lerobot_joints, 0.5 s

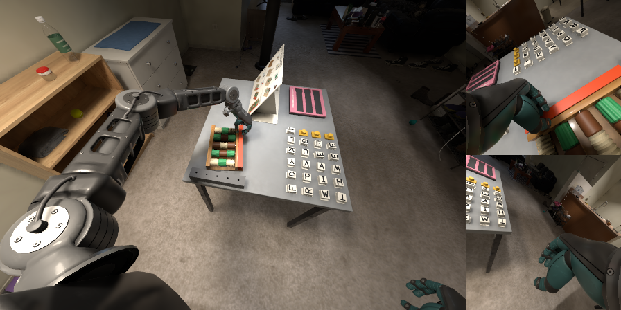R joints 7 50 -3 132 35 -93 40, 464 -324 181, 0 0 -100, 99 -16 0, 31, tips 15 24 124, 24 70 125, 6 70 125, -10 40 66. L joints 82 53 -100 61 114 -56 -47, 621 416 70, -17 13 -98, -67 71 21, 13, tips 15 -33 124, 23 -61 125, 6 -61 125, -10 -40 66. Torso joints 375. Base. Head 46 57. Camera 209 50 696, 38 39 -84, 72 -70 0
{"right_j1.pos": 7.5, "right_j2.pos": 50.3, "right_j3.pos": -3.3, "right_j4.pos": 132.4, "right_j5.pos": 35.2, "right_j6.pos": -92.5, "right_j7.pos": 40.5, "right_grip.pos": 32, "right_thumb_x.pos": 14.7, "right_thumb_y.pos": 23.8, "right_thumb_z.pos": 124.1, "right_index_x.pos": 23.5, "right_index_y.pos": 69.7, "right_index_z.pos": 125.3, "right_middle_x.pos": 6.4, "right_middle_y.pos": 69.8, "right_middle_z.pos": 125.2, "right_ring_x.pos": -10.1, "right_ring_y.pos": 40.2, "right_ring_z.pos": 66.1, "left_j1.pos": 81.9, "left_j2.pos": 53.1, "left_j3.pos": -100.3, "left_j4.pos": 60.8, "left_j5.pos": 114.3, "left_j6.pos": -55.7, "left_j7.pos": -47.2, "left_grip.pos": 14, "left_thumb_x.pos": 15.3, "left_thumb_y.pos": -32.6, "left_thumb_z.pos": 124.1, "left_index_x.pos": 23.4, "left_index_y.pos": -60.9, "left_index_z.pos": 125.2, "left_middle_x.pos": 5.9, "left_middle_y.pos": -60.5, "left_middle_z.pos": 125.1, "left_ring_x.pos": -9.8, "left_ring_y.pos": -40.3, "left_ring_z.pos": 65.8, "t1.pos": 375.5, "forward.pos": 0.0, "left.pos": 0.0, "turn_left.pos": 0.0, "pan.pos": 45.8, "tilt.pos": 57.3}

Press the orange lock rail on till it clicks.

{"right_j1.pos": 7.4, "right_j2.pos": 50.3, "right_j3.pos": -3.3, "right_j4.pos": 132.4, "right_j5.pos": 35.3, "right_j6.pos": -92.5, "right_j7.pos": 40.5, "right_grip.pos": 32, "right_thumb_x.pos": 14.8, "right_thumb_y.pos": 23.5, "right_thumb_z.pos": 124.1, "right_index_x.pos": 23.5, "right_index_y.pos": 69.7, "right_index_z.pos": 125.3, "right_middle_x.pos": 6.4, "right_middle_y.pos": 70.2, "right_middle_z.pos": 125.1, "right_ring_x.pos": -10.2, "right_ring_y.pos": 40.3, "right_ring_z.pos": 65.3, "left_j1.pos": 82.1, "left_j2.pos": 50.1, "left_j3.pos": -101.5, "left_j4.pos": 57.0, "left_j5.pos": 111.5, "left_j6.pos": -57.4, "left_j7.pos": -46.7, "left_grip.pos": 1, "left_thumb_x.pos": 15.3, "left_thumb_y.pos": -39.5, "left_thumb_z.pos": 124.5, "left_index_x.pos": 23.5, "left_index_y.pos": -51.9, "left_index_z.pos": 125.4, "left_middle_x.pos": 6.0, "left_middle_y.pos": -51.7, "left_middle_z.pos": 125.4, "left_ring_x.pos": -9.8, "left_ring_y.pos": -40.4, "left_ring_z.pos": 66.3, "t1.pos": 375.5, "forward.pos": 0.0, "left.pos": 0.0, "turn_left.pos": 0.0, "pan.pos": 45.8, "tilt.pos": 57.3}
